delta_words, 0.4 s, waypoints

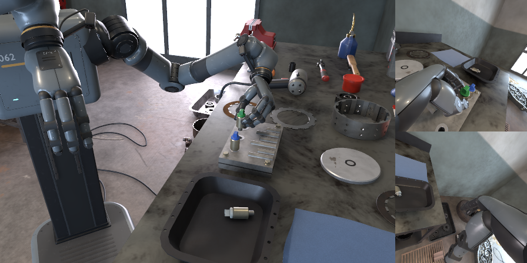R -216 302 508, 0 100 0, 43 0 -90, 96, tips 17 -13 122, 29 106 124, 6 107 125, -18 107 121. L 125 459 811, -63 64 -43, -55 1 83, 16, tips 16 -29 123, 25 -63 125, 6 -62 124, -13 -42 57. Camera 556, 0 53 85, 100 0 0

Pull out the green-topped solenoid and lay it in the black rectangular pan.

R right 0 L left 2 up 28 near 8 tipaway 1 cw 2 tipright 5 close 15t507460481i498522491m500519490r500500500
